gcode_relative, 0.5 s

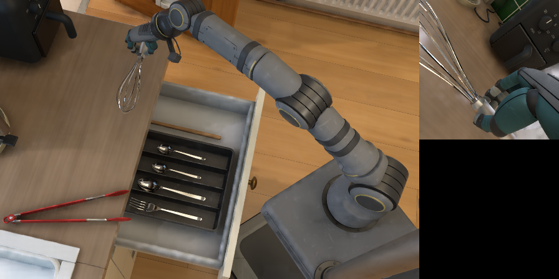R 640 253 239, 6 -5 -100, 70 71 1, 14, tips 12 27 104, 17 53 105, 4 55 105. Camera 32 542 1249, 29 -27 -92, -54 -84 8

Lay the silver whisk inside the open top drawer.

G91 G1 X-3.7 Y1.2 Z1.1 A-0.1 B-0.2 C0.8 S0.0
